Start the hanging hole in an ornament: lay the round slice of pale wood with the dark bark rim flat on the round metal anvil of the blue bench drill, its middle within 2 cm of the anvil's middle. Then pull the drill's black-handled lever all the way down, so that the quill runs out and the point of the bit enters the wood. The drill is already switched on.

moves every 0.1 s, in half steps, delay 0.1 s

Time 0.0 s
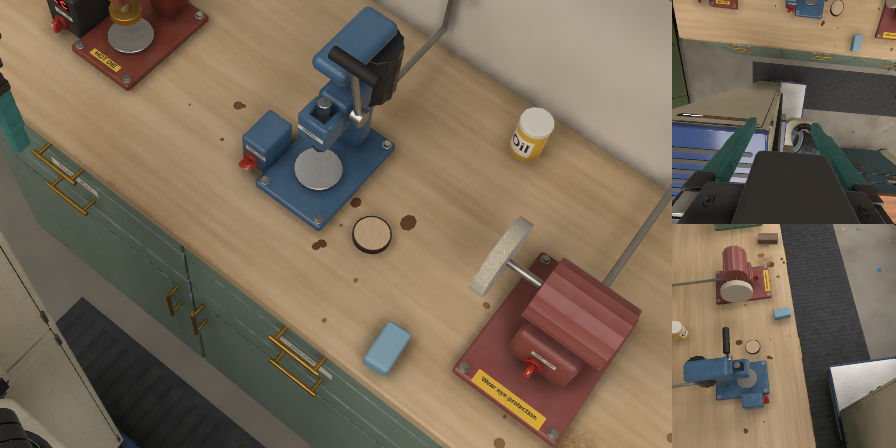C563 R414706377500600500578500438080e389687303

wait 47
R508508501502500499500
R519520505503500497500
R530534509505500496500
R538544513506500495500
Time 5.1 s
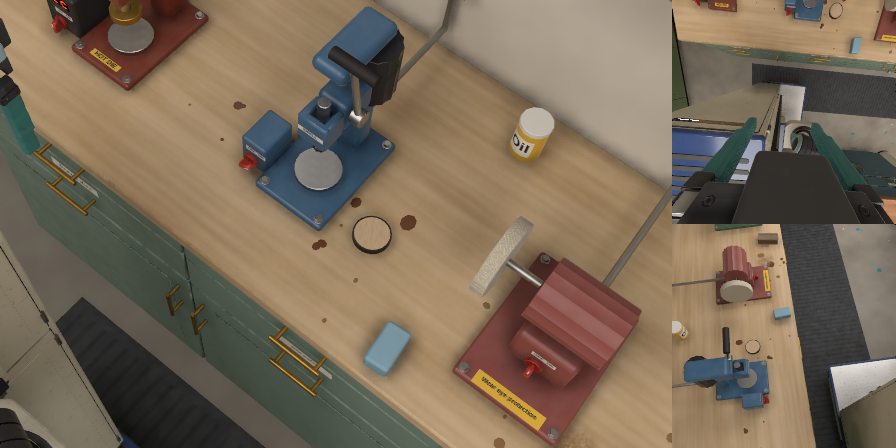C563 R418711378502600502578500438080e388687302

R545554515509500492500
R552564517511500491500
R555566517511500491500
R558566518511500491500
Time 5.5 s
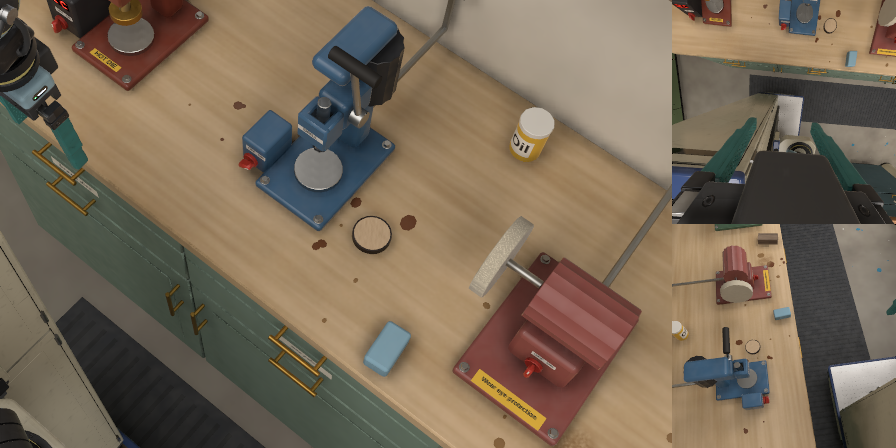C563 R427722381506600507578500438080e386687300

R555566520511500491500
R553566521511500491500
R555566520511500491500
R558568520511500491500
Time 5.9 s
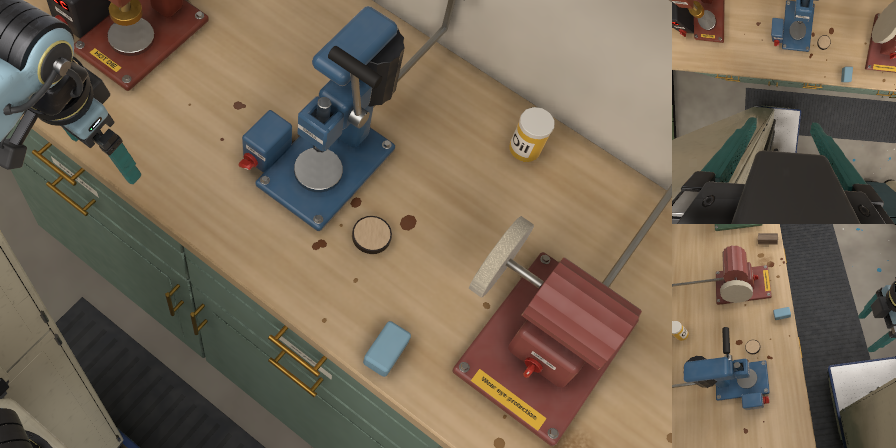C563 R441739386513598516578500438080e386687300

R559568519511500491500
R558566518511500491500
R556566519511500491500
R558566518512500493500
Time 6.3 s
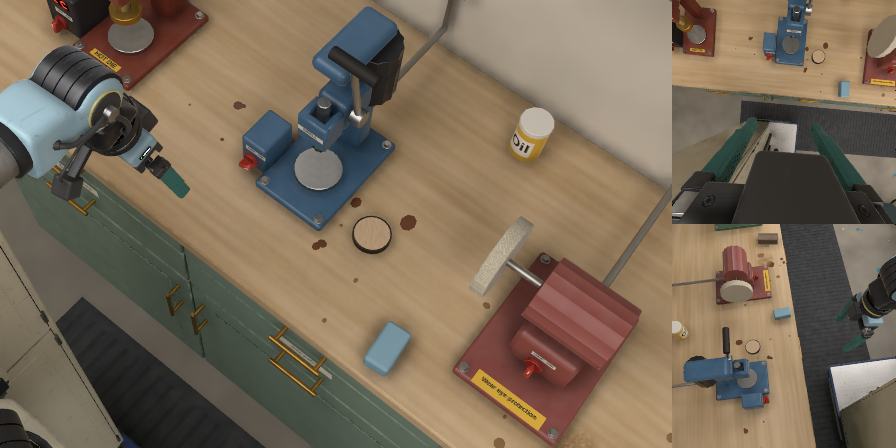C563 R454754391519595523578500438080e390687302

R558564518511500491500
R556562519511500491500
R555564520511500491500
R555564520511500491500
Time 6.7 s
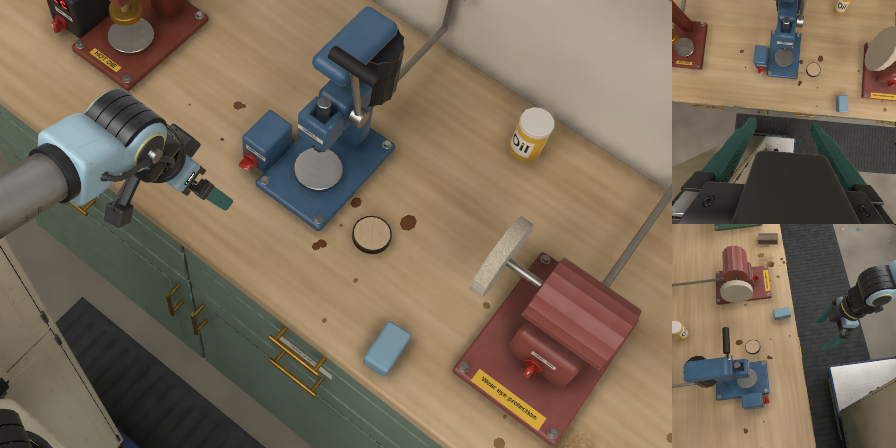C563 R465767394523593530579500438080e395686305

R555566520511500491500
R555566520511500491500
R555568520511500491500
R555566520512500493500
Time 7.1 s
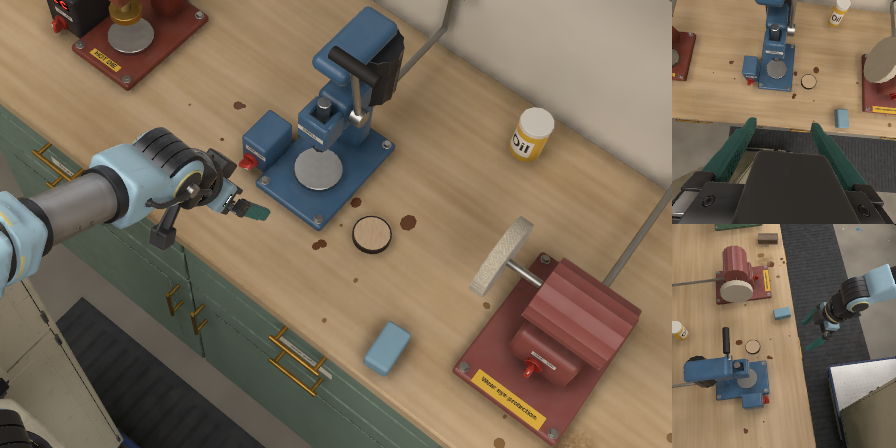C563 R477782399529588537579500438080e406686311

R555566520512500493500
R558566520511500491500
R558566520511500491500
R556564519511502491500
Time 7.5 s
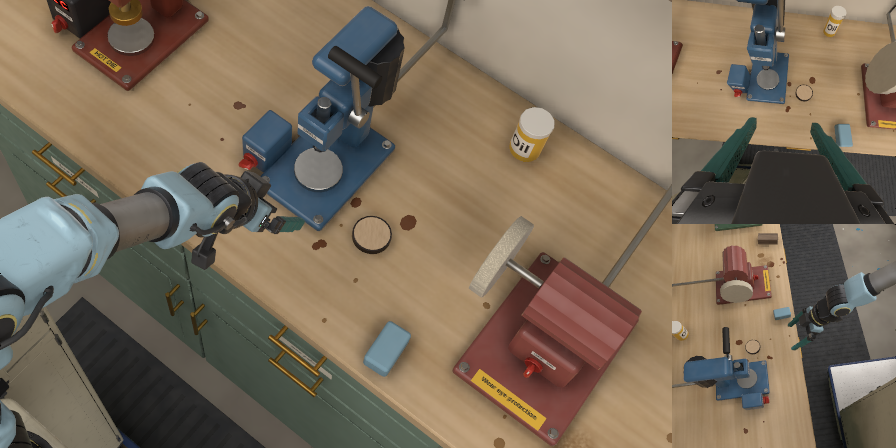C563 R489797403534583544579500438080e420688318

R556564519511502491500
R558566520511500491500
R556566519511500491500
R556568519511500491500
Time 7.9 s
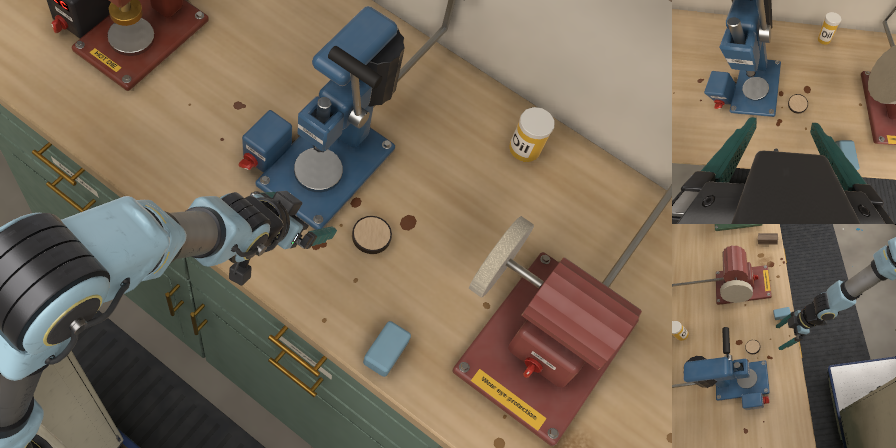C563 R503813408540577551578500438080e441696329

R555568520511500491500
R551566518511500491500
R545556515509500492500
R538546513508500494500
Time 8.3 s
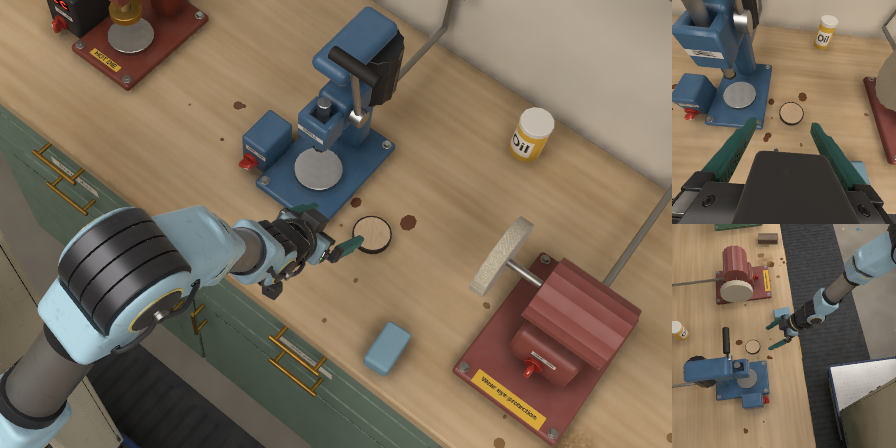C563 R514826412543571556579500438080e453705335

R529532510506500495500
R519522505505500496500
R510510502
hold
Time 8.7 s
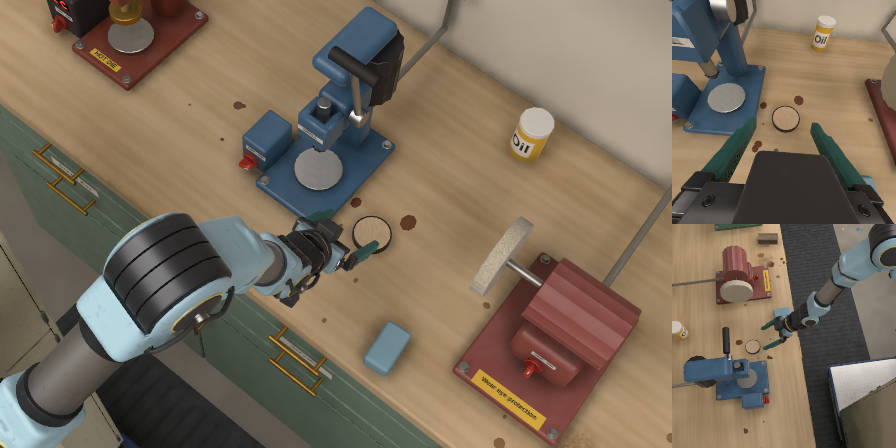C563 R520833413546567558579500438080e463712338

hold
R499498498
hold
hold
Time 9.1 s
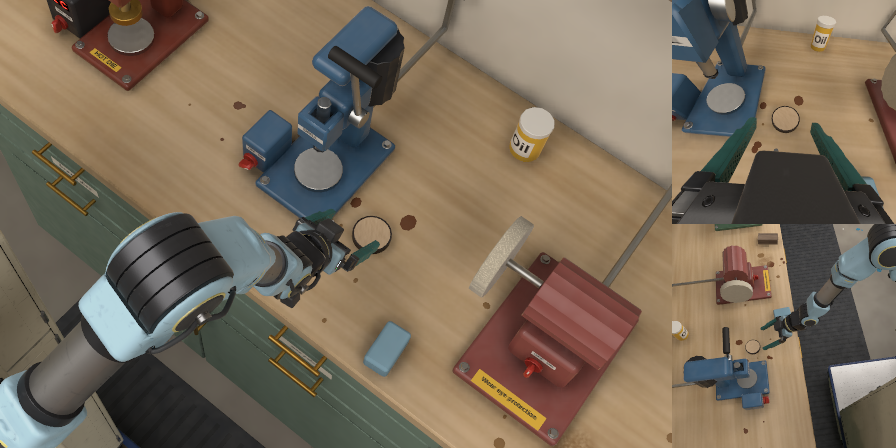C563 R520833414546567558579500438080e463713338

R499496498
hold
hold
hold
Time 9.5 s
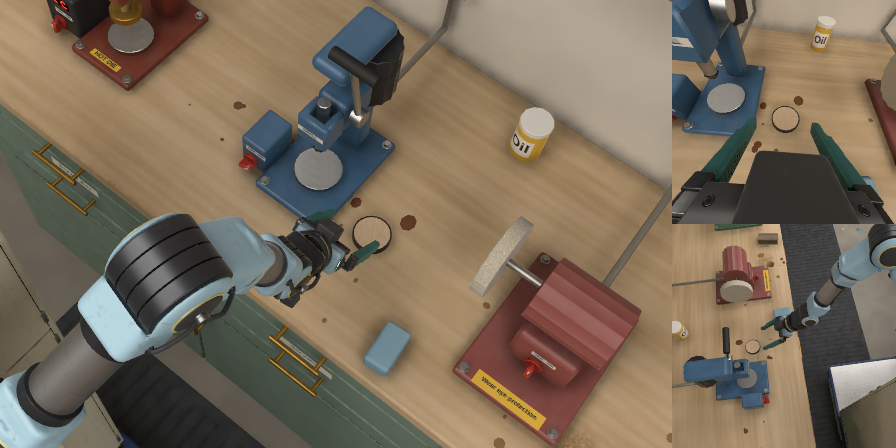C563 R520833414546567558579500438080e463713338

hold
hold
hold
R503504503
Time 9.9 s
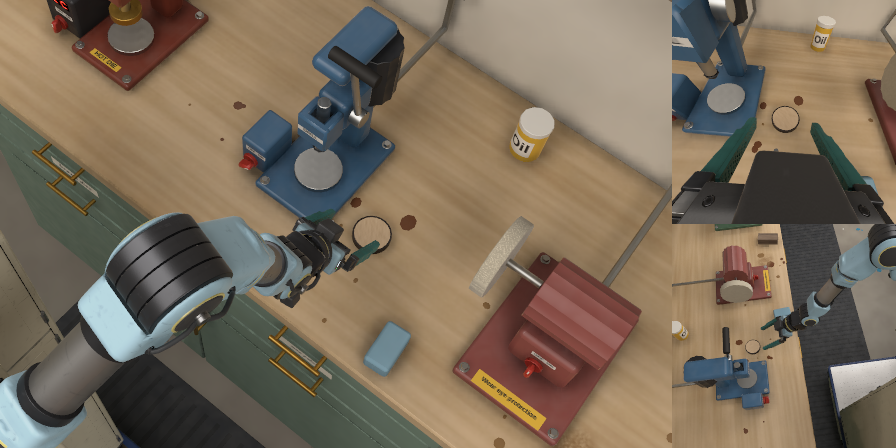C563 R520833414546567558579500438080e463713338

R508510507
R512520511
R511526514
R515532516
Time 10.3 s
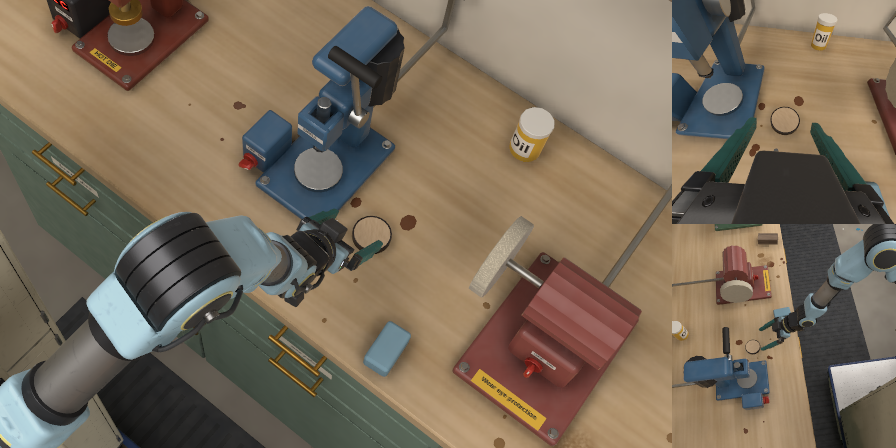C563 R521836416546567558579500438080e465715340

R519536518
R521540519
R521540519
R518536519
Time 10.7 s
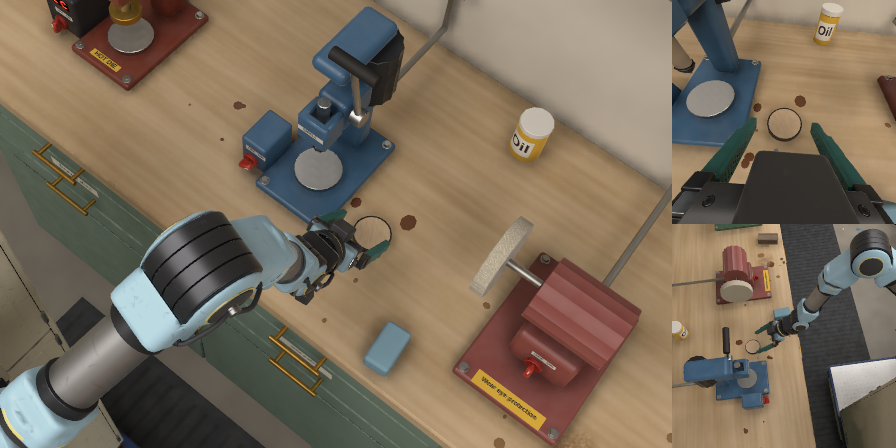C563 R526845420546567558579500438080e470723344

R514530517
R512522511
R508514507
R504506502
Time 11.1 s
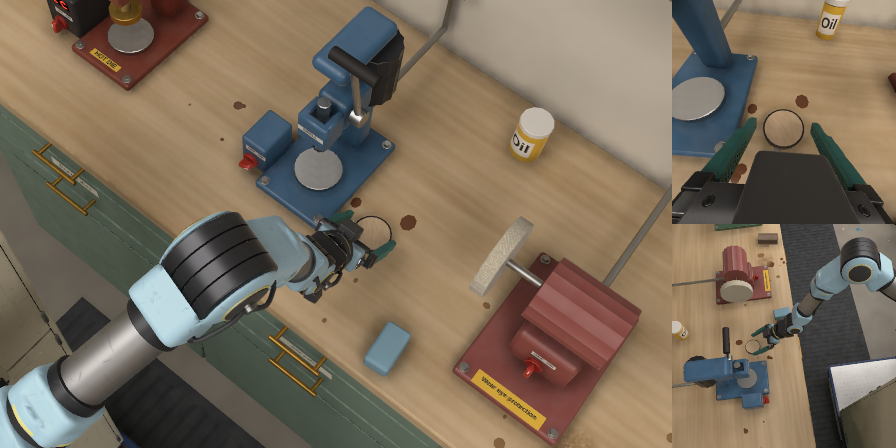C563 R529851423546567558579500438080e474730348

hold
hold
hold
hold
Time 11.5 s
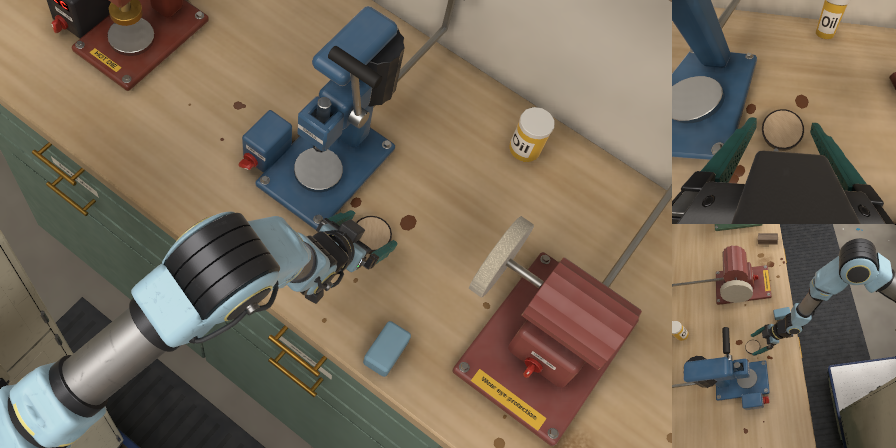C563 R529852423546567558579500438080e475731348

hold
hold
hold
hold
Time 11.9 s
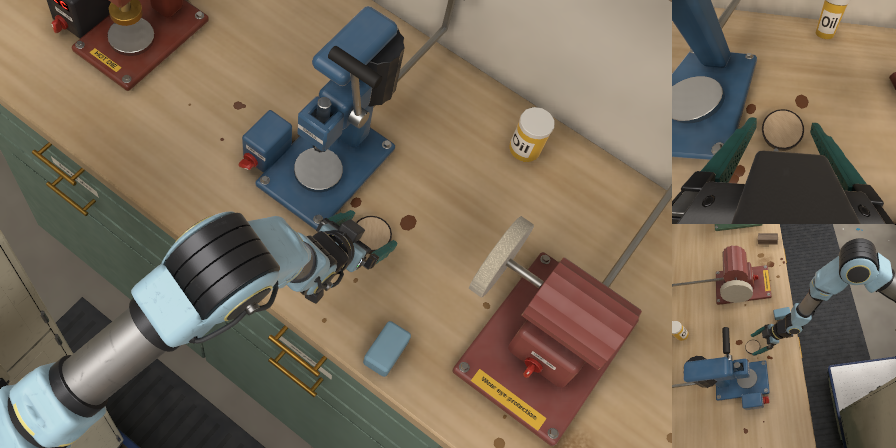C563 R529852423546567558579500438080e475731348

hold
hold
hold
hold
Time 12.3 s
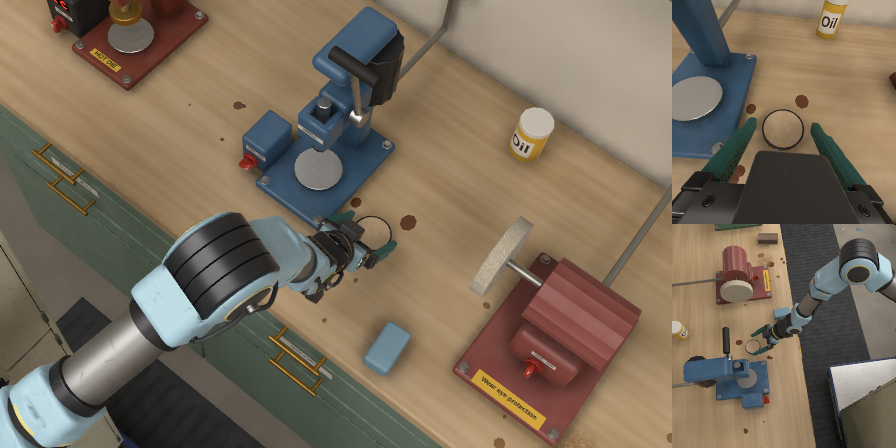C563 R529852423546567558579500438080e475731348

hold
hold
hold
hold
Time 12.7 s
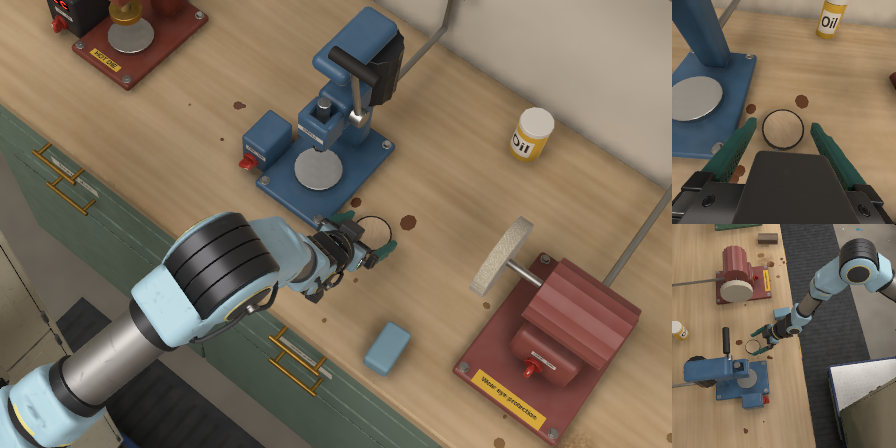C563 R529852423546567558579500438080e475731348

hold
hold
hold
hold
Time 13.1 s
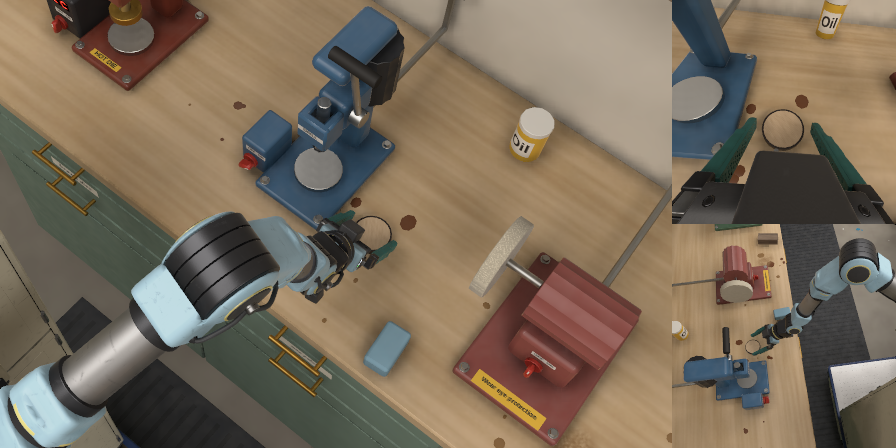C563 R529852423546567558579500438080e475731348

hold
hold
hold
hold
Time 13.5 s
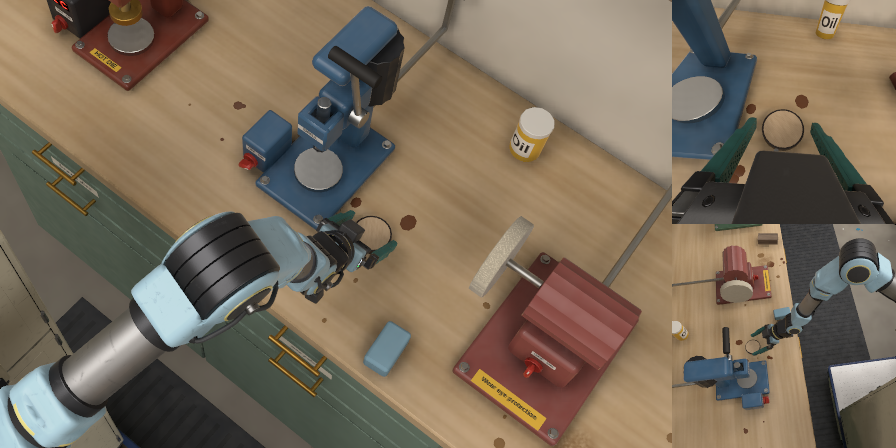C563 R529852423546567558579500438080e475731348

hold
R500500500
R501502502
R503504503
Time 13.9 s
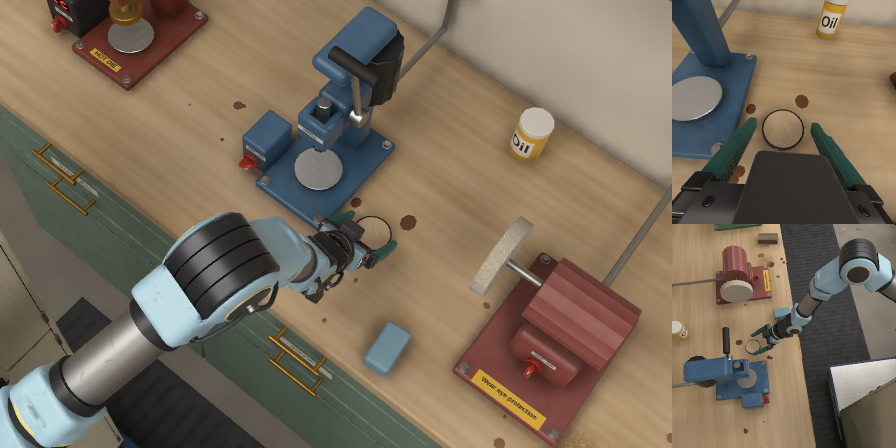C563 R530852424546567558579500438080e475731349

R503506503
R503508503501502502500
R503508503
R503508503
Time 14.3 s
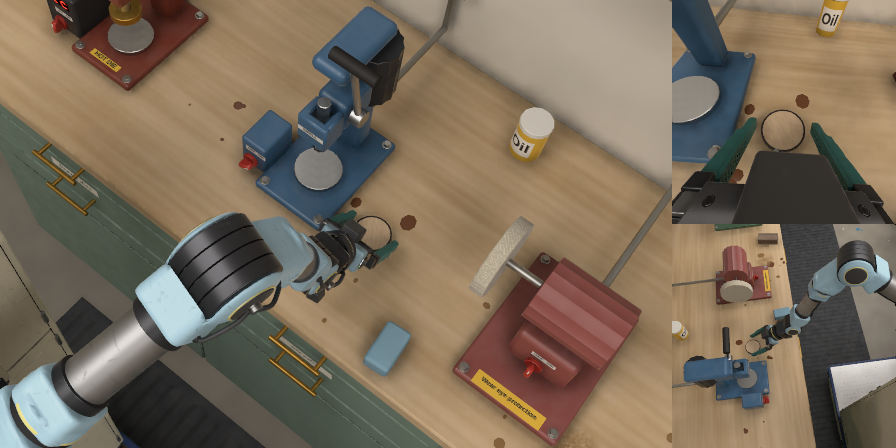C563 R530854424546567558578501438080e476733349

R503506503
R503506503
R503508503
R501508504
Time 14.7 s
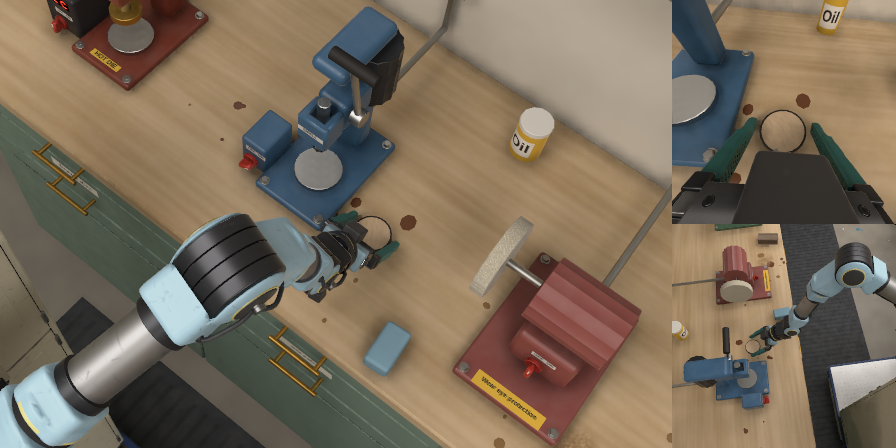C563 R531856425546567558578501438080e476734350

R501506504
hold
R500500500
hold
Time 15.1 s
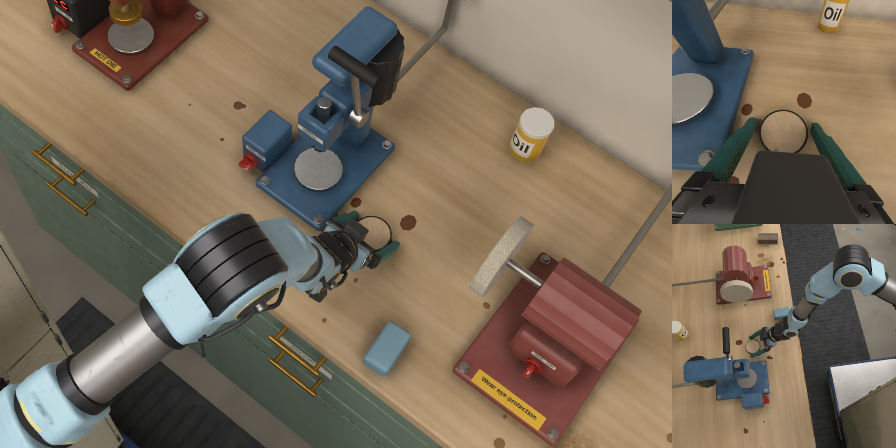C563 R531857426546567558578501438080e477736351

hold
hold
R500498500500500500494
hold
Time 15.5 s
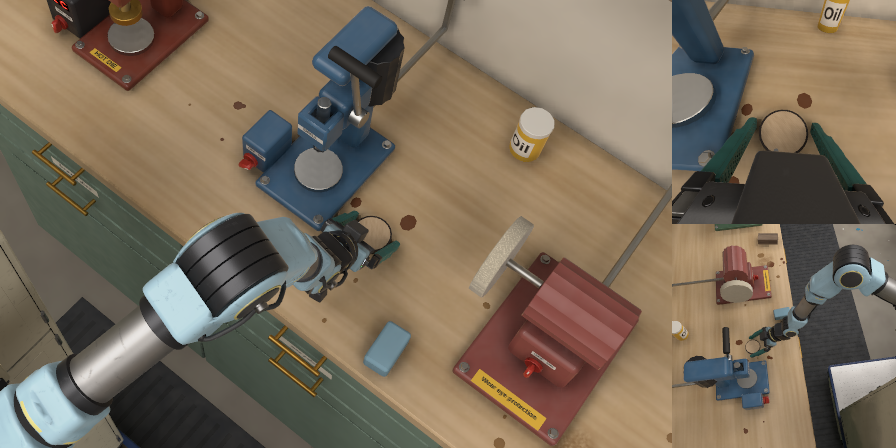C563 R531857426546567558578501438078e477736351

R499498498500500500494
R499498498500500500494
R499498498500500500494
hold
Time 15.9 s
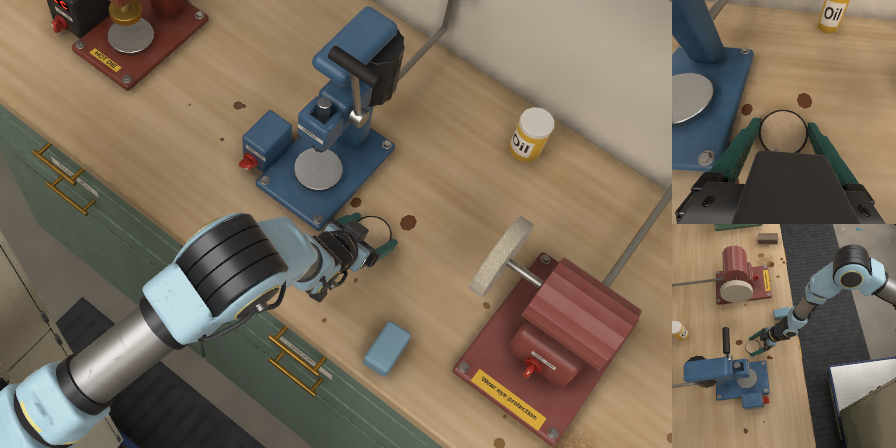C563 R531857426546567558578501438069e477736351

R500498500500500500494
hold
hold
hold
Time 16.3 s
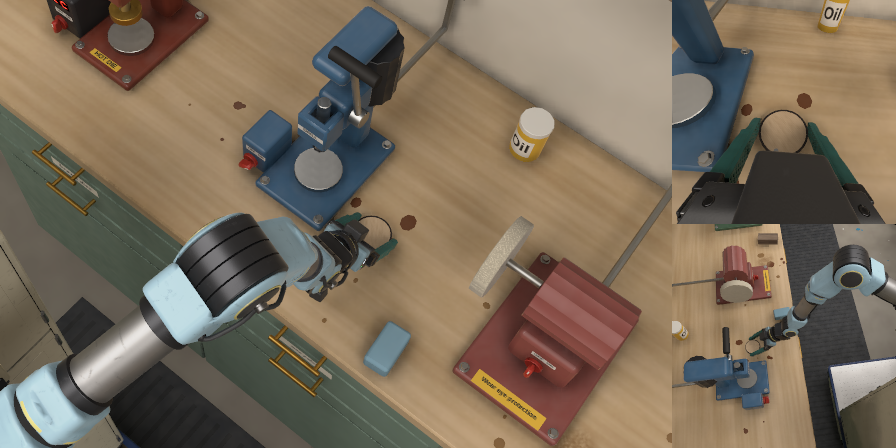C563 R531857426546567558578501438069e477736351

hold
hold
hold
R499490498
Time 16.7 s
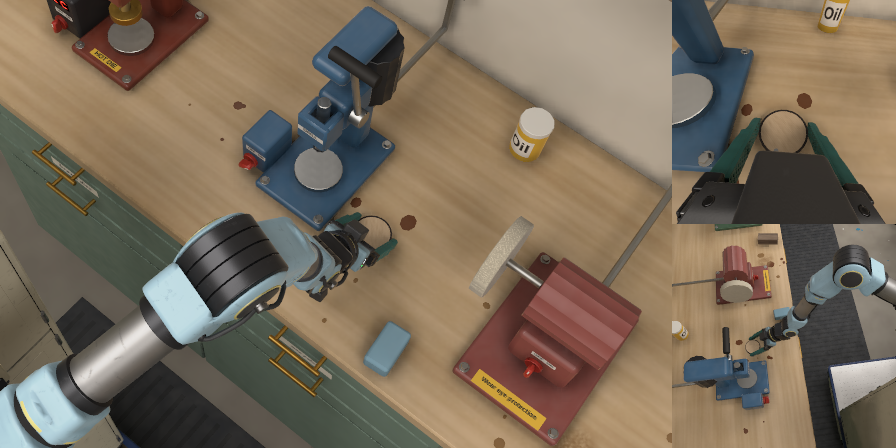C563 R531857426546567558578501438069e477736351

R497480500
R497472500
R496468501
R491466505
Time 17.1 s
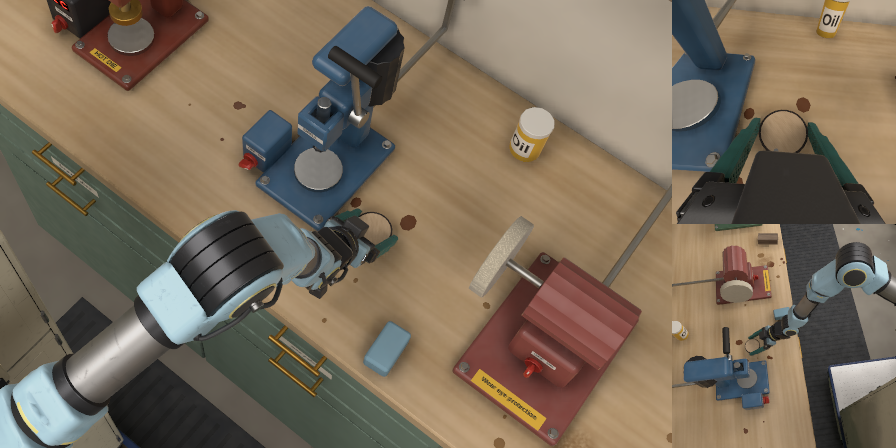C563 R531853426546567558578501438069e476733350

R483468511
R472474520
R467480526
R463488530
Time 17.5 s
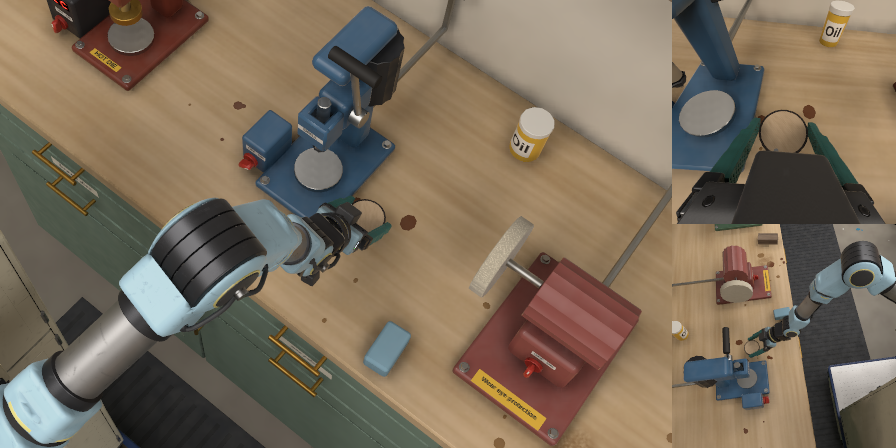C563 R527847430545567558578501438069e471728351

R463494530
R465496530
R465498530
R465496530
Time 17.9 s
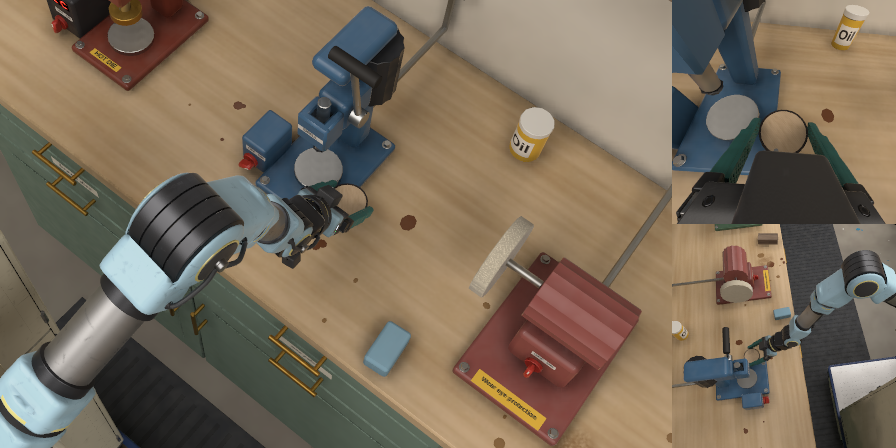C563 R519846436546567558578501438069e465727358

R464496532
R465498530
R465500530
R471500531
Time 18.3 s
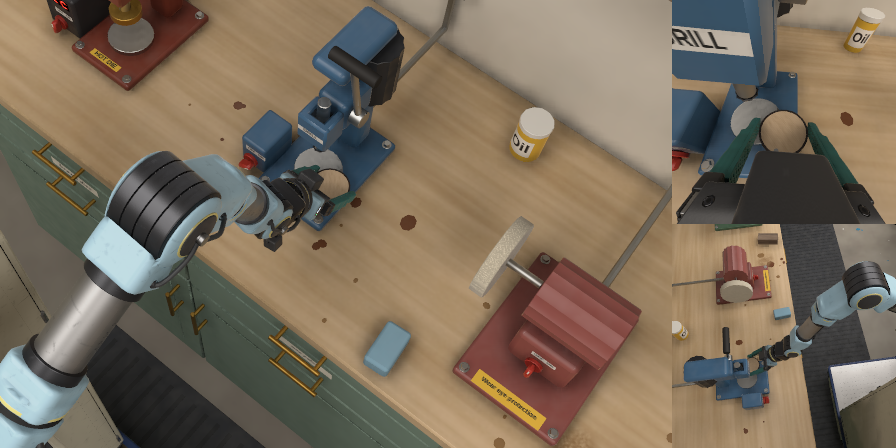C563 R511846444546567558578501438069e458726364

R474500531
R480502532
R487502531
R492500525
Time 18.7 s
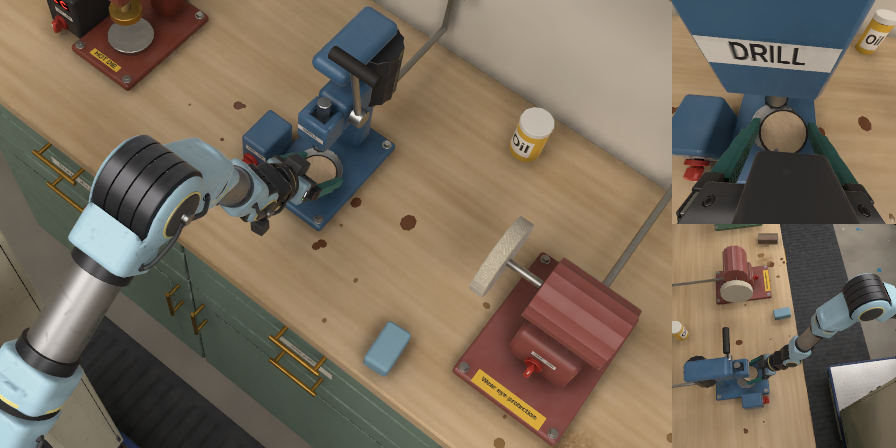C563 R506847452546567558578501438069e452728371

R495498517
R498500507
hold
hold
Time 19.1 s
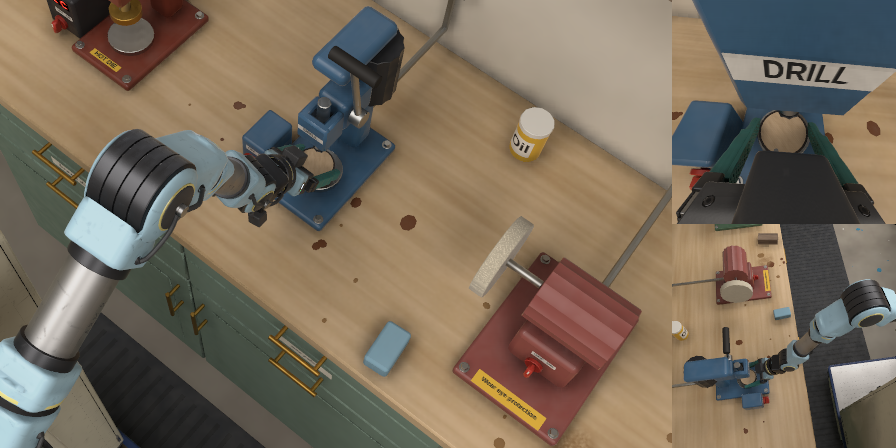C563 R506847454546567558578501438069e451729373

hold
hold
hold
hold
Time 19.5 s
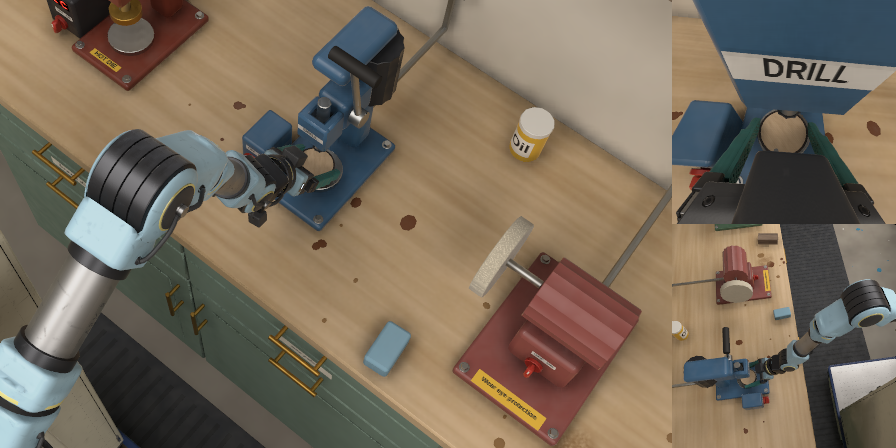C563 R506847454546567558578501438069e451729373

hold
hold
hold
R500498500
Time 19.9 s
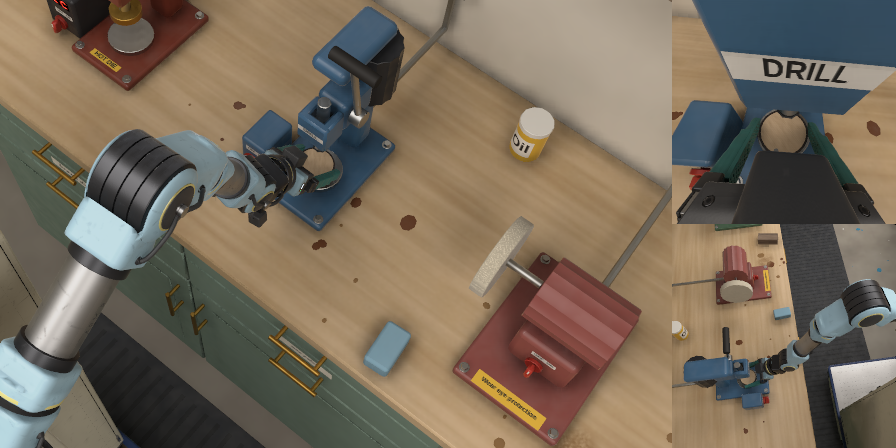C563 R506847454546567558578501438069e451729373

hold
hold
hold
hold
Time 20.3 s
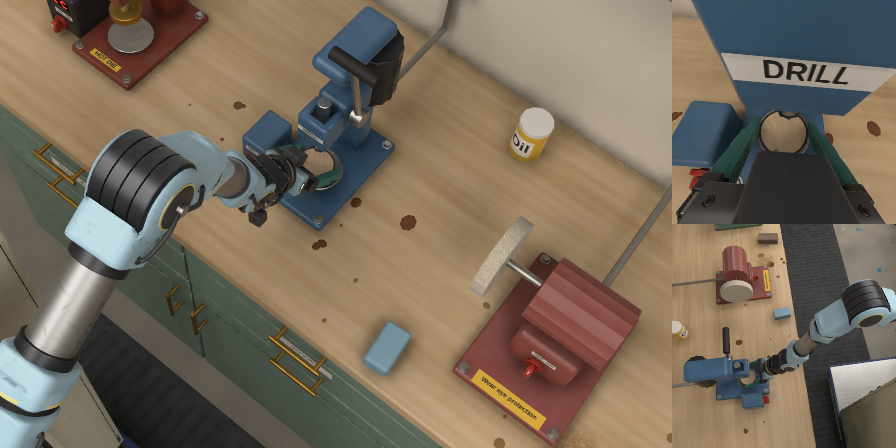C563 R506847454546567558578501438069e451729373

hold
hold
hold
hold
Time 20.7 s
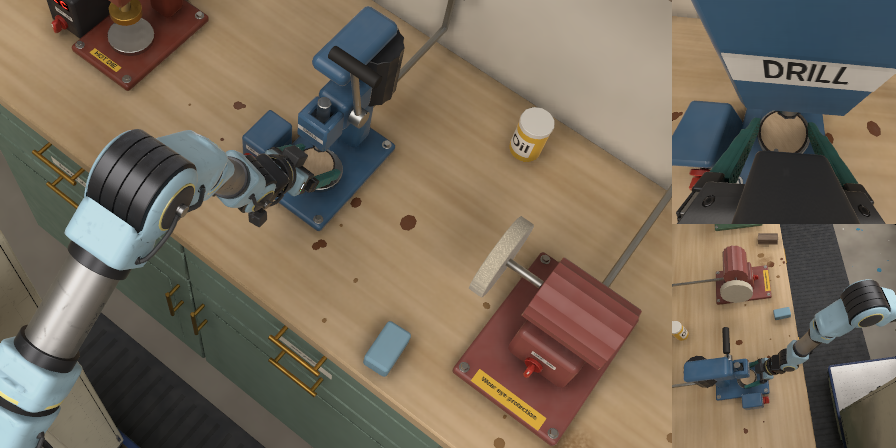C563 R506847454546567558578501438069e451729373

hold
hold
hold
hold
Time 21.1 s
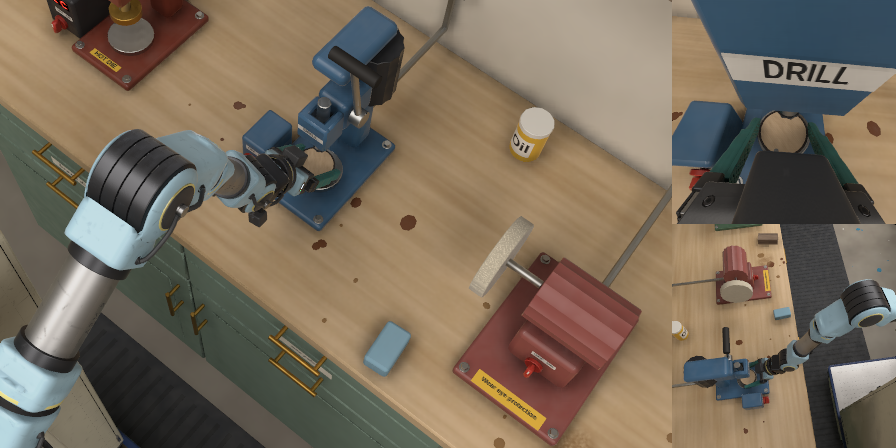C563 R506847454546567558578501438069e451729373

hold
hold
hold
R502498499
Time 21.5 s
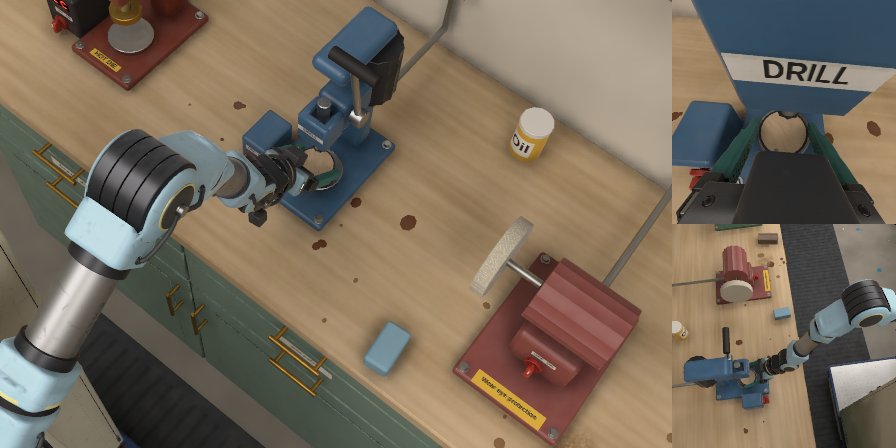C563 R506847454546567558578501438069e451729373

R506500501
R508504504
R507506505
R504504505
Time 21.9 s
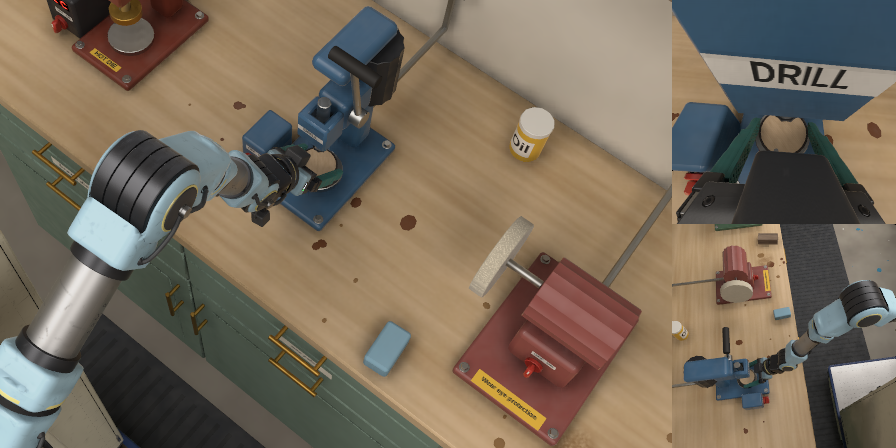C563 R507848455546567558578501438069e451730373

R503504503
R501504502
R500504500
R500502500
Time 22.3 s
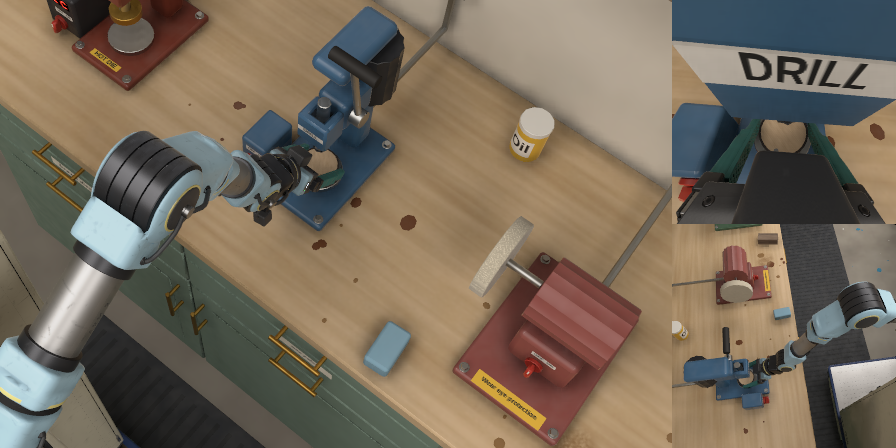C563 R508849456546567558578501438069e452732374

hold
R500500500
R499500498
R499500498
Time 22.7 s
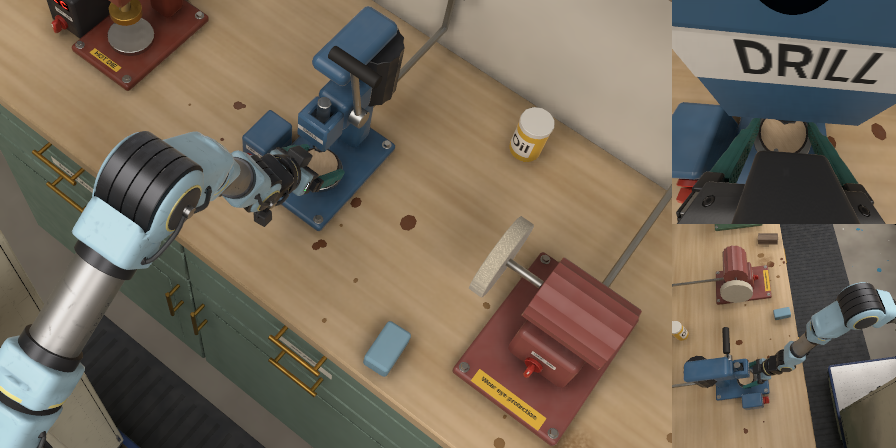C563 R508850456546567558578501438069e452732374

R499502498
hold
R499498498
hold
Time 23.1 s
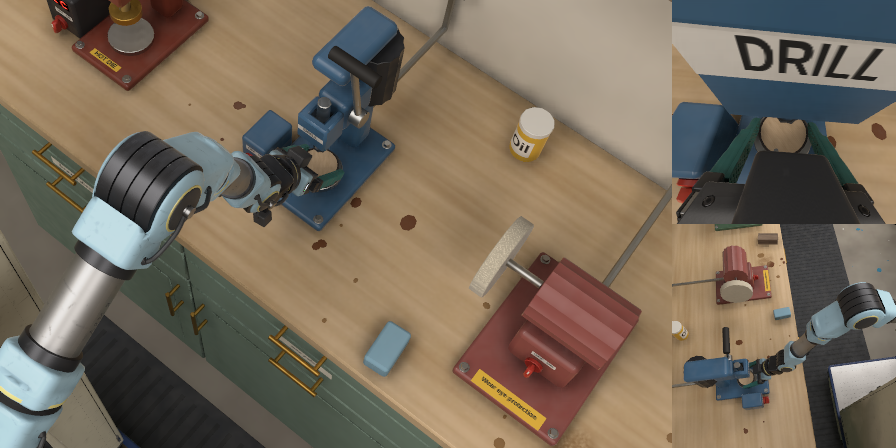C563 R507850456546567558578501438069e452732374

hold
hold
hold
hold
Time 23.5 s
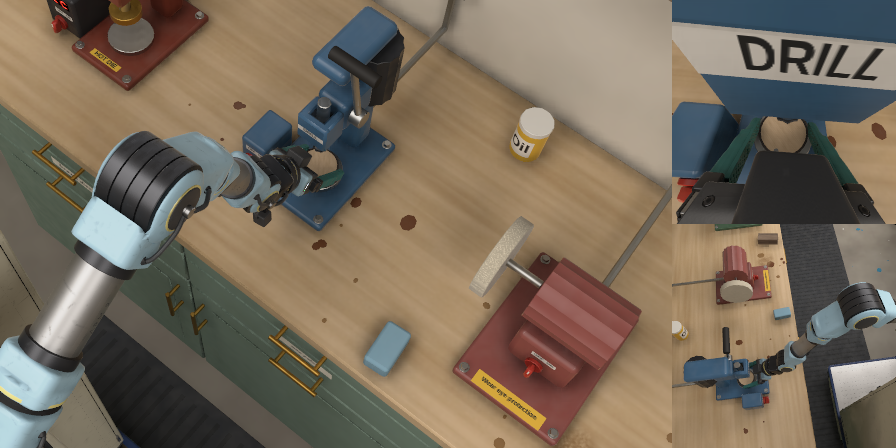C563 R507850456546567558578501438069e452732374

hold
hold
hold
hold
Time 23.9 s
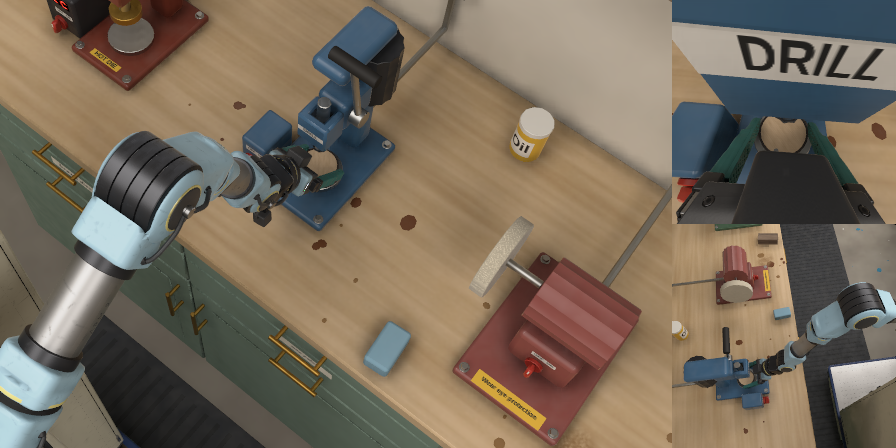C563 R507850456546567558578501438069e452732374

hold
hold
hold
hold
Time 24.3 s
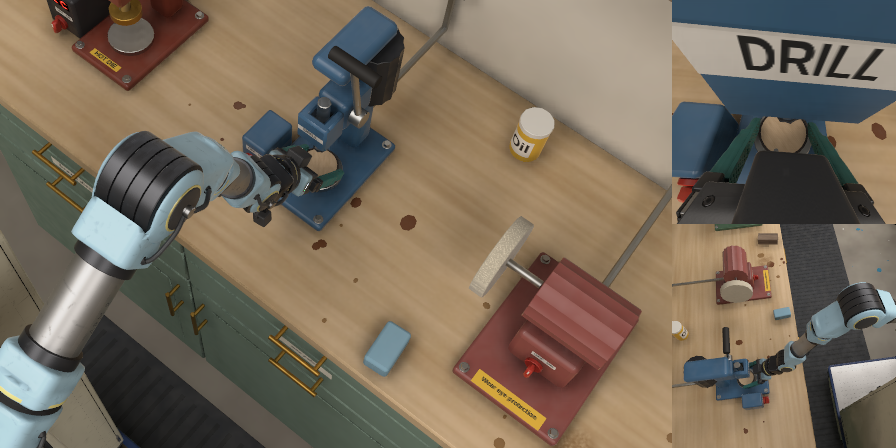C563 R507850456546567558578501438069e452732374

hold
hold
hold
hold
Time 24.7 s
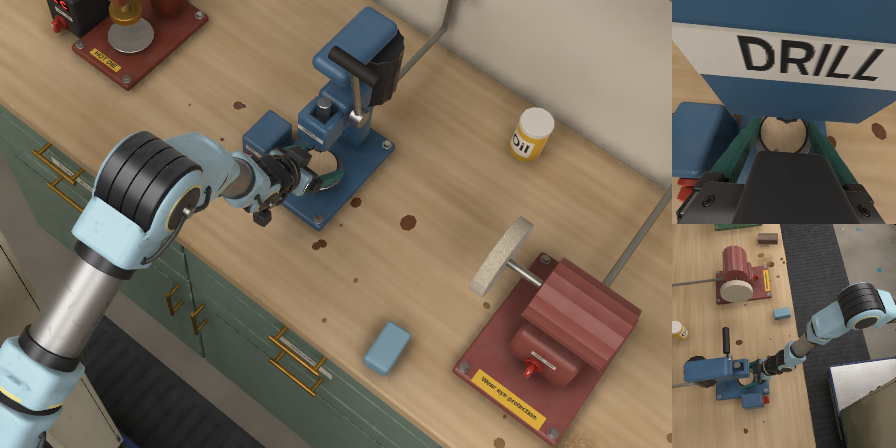C563 R507850456546567558578501438069e452732374

hold
hold
hold
hold
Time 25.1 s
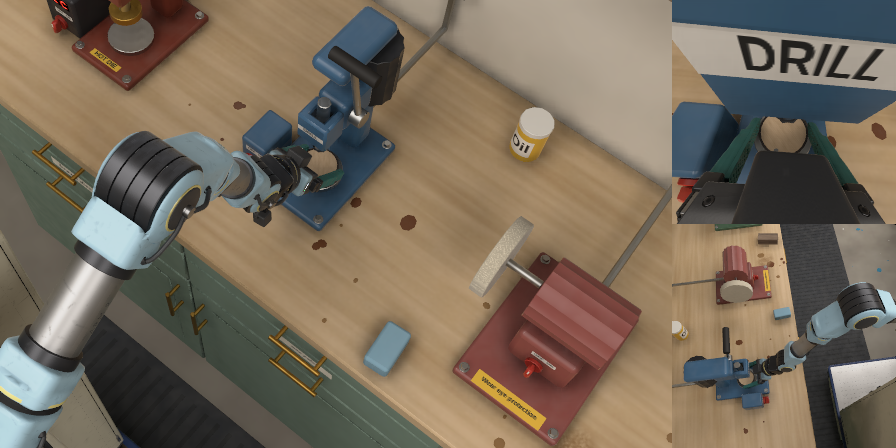C563 R507850456546567558578501438069e452732374

hold
hold
hold
hold
